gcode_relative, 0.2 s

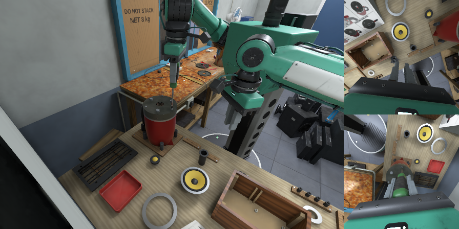R 576 53 366, 1 -1 -100, 69 73 0, 29. L 501 284 297, 0 0 -100, -22 -98 0, 15. Base. Camera 837 515 602, -39 -69 -61, -88 46 4

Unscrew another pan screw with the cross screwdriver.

T1 G91 G1 X-0.1 Y-2.3 Z-0.5 A0.0 B-0.2 C22.7 S0.0
